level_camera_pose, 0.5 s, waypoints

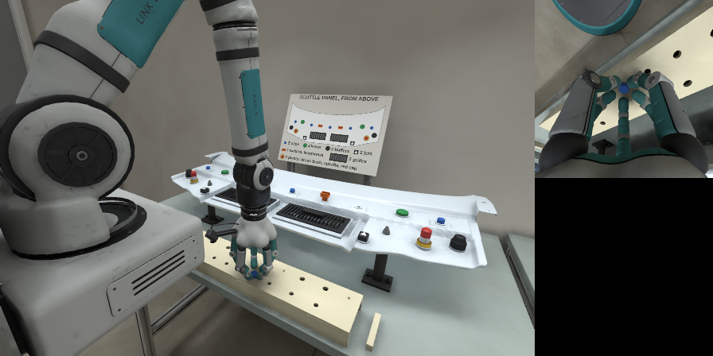R -28 422 526, 0 100 0, 54 0 84, 26, tips 0 -21 147, 20 -6 146, 12 17 147, -13 17 146, -20 -6 146. Base. Camera 485, 0 33 95, 100 -1 0
R493605381500600500554500584026t500500500i500500500m500500500r500500500l500500500 B500500500

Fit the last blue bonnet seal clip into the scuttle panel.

R493607381500600500554500584019t500505500i496501500m497496500r503497500l504501500
